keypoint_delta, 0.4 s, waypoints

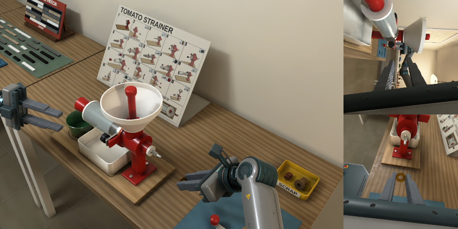R 54 765 608, -56 69 47, 65 1 76, 26. L -319 663 743, 94 8 -33, 14 -98 16, 36. Base. Camera 888, 1 65 76, 100 -2 0

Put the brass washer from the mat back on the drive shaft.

R486540507471358565437357525 L501500500499500501499500500 B500500500
